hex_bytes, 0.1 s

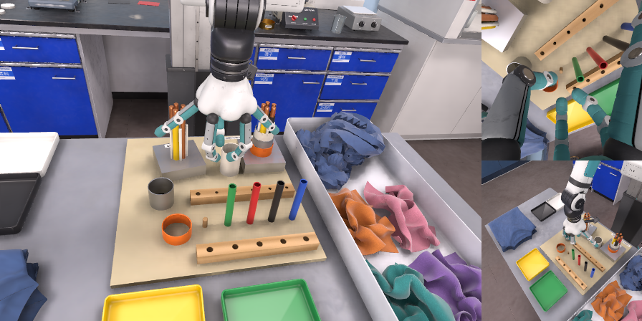R 4 354 464, 0 100 0, 19 0 -98, 30, tips 0 -23 146, 113 -37 129, 14 18 147, -14 19 146, -113 -37 129. Camera 548, 7 63 77, 99 -11 0

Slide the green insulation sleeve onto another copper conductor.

84387184F800800800CF3800800800800800800800800800800800800800800800
